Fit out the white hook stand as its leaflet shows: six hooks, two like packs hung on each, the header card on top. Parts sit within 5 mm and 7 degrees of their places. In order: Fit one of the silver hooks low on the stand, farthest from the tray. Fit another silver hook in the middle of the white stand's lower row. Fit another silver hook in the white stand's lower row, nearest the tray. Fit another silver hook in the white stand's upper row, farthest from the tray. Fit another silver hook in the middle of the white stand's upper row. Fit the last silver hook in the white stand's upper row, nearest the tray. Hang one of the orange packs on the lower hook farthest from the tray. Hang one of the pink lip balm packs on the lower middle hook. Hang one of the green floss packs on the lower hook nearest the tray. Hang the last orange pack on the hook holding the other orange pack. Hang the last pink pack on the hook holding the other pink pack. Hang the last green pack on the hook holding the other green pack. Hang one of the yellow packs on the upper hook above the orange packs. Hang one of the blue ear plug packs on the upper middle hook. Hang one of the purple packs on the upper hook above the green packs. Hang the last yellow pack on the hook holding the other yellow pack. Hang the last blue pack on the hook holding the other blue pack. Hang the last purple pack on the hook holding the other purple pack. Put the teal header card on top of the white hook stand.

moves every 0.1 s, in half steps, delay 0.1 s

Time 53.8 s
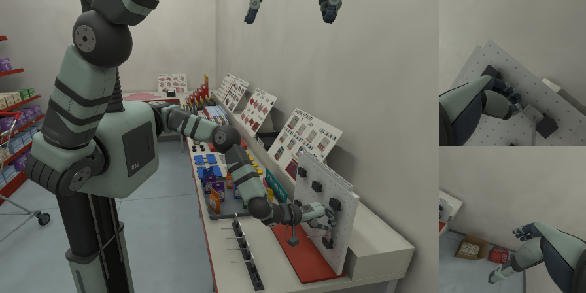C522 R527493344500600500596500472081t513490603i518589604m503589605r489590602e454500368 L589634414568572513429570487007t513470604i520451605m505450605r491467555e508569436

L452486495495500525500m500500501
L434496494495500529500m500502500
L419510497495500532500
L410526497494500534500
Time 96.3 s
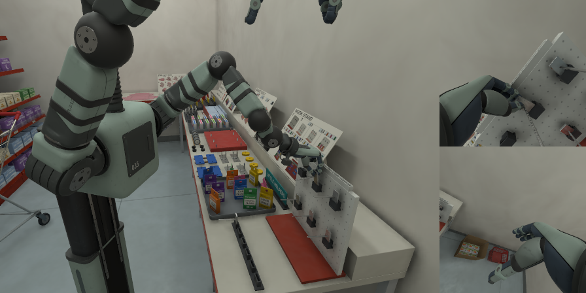C522 R527494344500600500596500472081t513490603i518589604m503589605r489590602e455500367 L584601440537593506408538489000t513467605i520454605m506455606r491464547e505519467

hold
Lt500501500m500499500
Lt500502500i500499500
Lt500504500i500497500m500497500
Lt500505500
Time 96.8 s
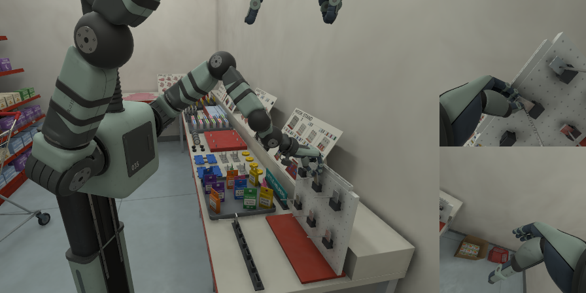C522 R527494344500600500596500472081t513490603i518589604m503589605r489590602e455500367 L583601440537593506408538489003t513468604i520452605m506453606r491464547e505519467

hold
Lt500505501i500501500
Li500501500
hold
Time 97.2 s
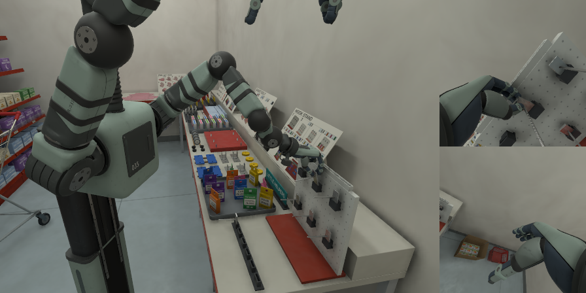C522 R527494344500600500596500472081t513490603i518589604m503589605r489590602e454500367 L583601440538593506408538489007t513471604i520451605m506452606r491464547e505519467

L499500502t500504501m501499500
L499498502502498489500
L499496502502496476500
L499494502505494468500
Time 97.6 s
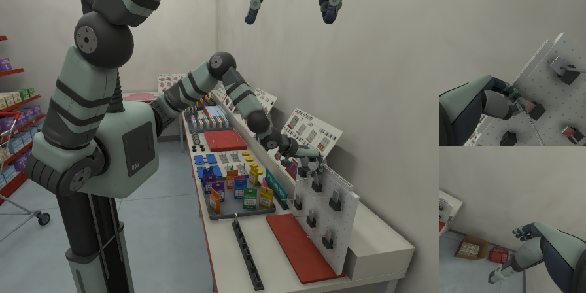C522 R527493344500600500596500472081t513490603i518589604m503589605r489590602e454500367 L584600440545589507412545488009t513473605i520451605m507451605r491464547e505520464

L501494503505494468500
L502494501505496468500m499500500
L502496501505496468500t499500500
L503496502503496474500t500498500
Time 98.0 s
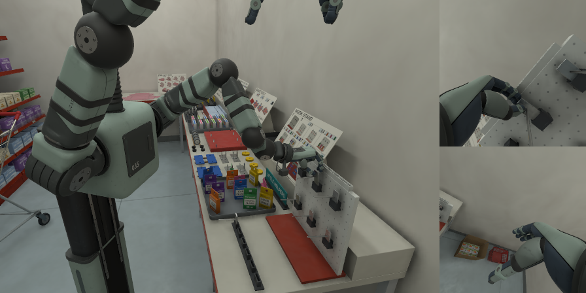C522 R527494344500600500596500472081t513490603i518589604m503589605r489590602e454500367 L585599440564576512425565487010t513474605i520451605m506452605r491464547e506526455

L502494501501498482500t500497500e510528483
L488490500499500497500
L470486499497500512500
L450492503496500523500t500499499m500499500r500501503
